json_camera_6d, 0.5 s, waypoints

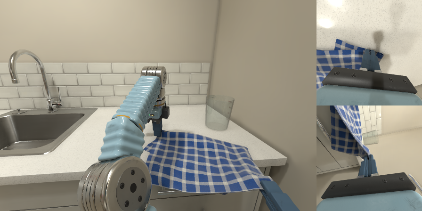R 232 175 282, 12 -37 92, -1 -93 -37, 3. L -1 107 544, 6 90 44, 31 -44 84, 3. Camera 1201, 0 -96 -29
{"right": {"position": [0.232, 0.175, 0.282], "rotation": [-0.993, -0.035, 0.115, -0.011, -0.929, -0.371], "gripper": 0.003}, "left": {"position": [-0.001, 0.107, 0.544], "rotation": [-0.948, -0.091, 0.305, 0.314, -0.436, 0.843], "gripper": 0.003}}

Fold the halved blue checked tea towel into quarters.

{"right": {"position": [0.232, 0.175, 0.282], "rotation": [-0.993, -0.034, 0.115, -0.011, -0.929, -0.370], "gripper": 0.000}, "left": {"position": [0.002, 0.096, 0.549], "rotation": [-0.948, -0.091, 0.306, 0.314, -0.438, 0.843], "gripper": 0.000}}
